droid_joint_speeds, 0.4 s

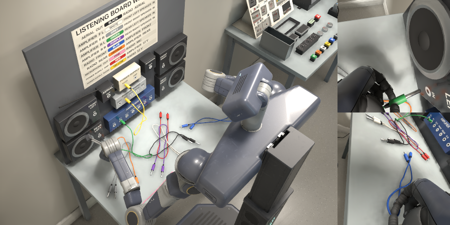R joints 10 69 118 92 -58 -101 -169, 295 -387 23, 0 0 -100, 57 82 0, 0, tips 18 39 107, 19 51 108, 7 45 63, -11 43 56, -22 42 51. L joints 53 40 -68 86 42 -73 131, 578 202 98, 53 -69 -49, 0 -58 82, 1, tips 18 -35 106, 19 -56 108, 7 -46 62, -10 -43 55, -22 -42 51. Torso joints 571. Base. Camera -272 718 1571, 42 -45 -79, -71 -70 2

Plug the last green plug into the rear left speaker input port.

[-0.04, -0.04, 0.05, 0.01, 0.04, 0.04, -0.02, 1.00, 0.000, 0.000, 0.000, 0.000, 0.000, 0.000, 0.000, 0.000, 0.000, 0.000, 0.000, 0.000, 0.000, 0.000, 0.000, 0.01, -0.01, 0.01, -0.01, 0.02, 0.02, -0.02, 1.00, 0.000, 0.000, 0.000, 0.000, 0.000, 0.000, 0.000, 0.000, 0.000, 0.000, 0.000, 0.000, 0.000, 0.000, 0.000, 0.000, 0.000, 0.000, 0.000]
